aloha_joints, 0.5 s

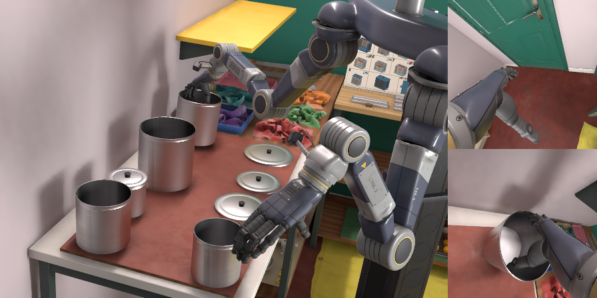R joints 71 44 9 57 -1 -70 -10, 248 -765 159, -4 10 -99, 35 -93 -10, 96, tips 22 -2 124, 23 132 105, 5 129 109, -12 130 105, -33 128 79. L joints 34 27 -17 118 12 -107 2, 456 301 302, 0 0 -100, -98 -19 0, 96, tips 15 29 113, 21 -123 113, 4 -123 114, -13 -124 111, -29 -119 91. Torso joints 728. Base. Camera 896 1106 910, -34 -84 -42, -94 33 9
[0.587, 0.476, -0.293, 2.066, 0.204, -1.866, 0.036, 1.00, 0.015, 0.029, 0.113, 0.021, -0.123, 0.113, 0.004, -0.123, 0.114, -0.013, -0.124, 0.111, -0.029, -0.119, 0.091, 1.245, 0.776, 0.157, 0.995, -0.020, -1.224, -0.172, 1.00, 0.022, -0.002, 0.124, 0.023, 0.132, 0.105, 0.005, 0.129, 0.109, -0.012, 0.130, 0.105, -0.033, 0.128, 0.079, 0.728, 0.000, 0.000, 0.000]

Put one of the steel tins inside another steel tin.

[0.588, 0.474, -0.293, 2.066, 0.204, -1.864, 0.034, 1.00, 0.014, 0.030, 0.113, 0.021, -0.123, 0.113, 0.004, -0.123, 0.114, -0.012, -0.123, 0.111, -0.029, -0.120, 0.089, 1.245, 0.778, 0.158, 1.003, -0.021, -1.232, -0.172, 1.00, 0.030, -0.056, 0.079, 0.027, 0.145, 0.092, -0.002, 0.153, 0.088, -0.018, 0.139, 0.097, -0.030, 0.125, 0.084, 0.728, 0.000, 0.000, 0.000]
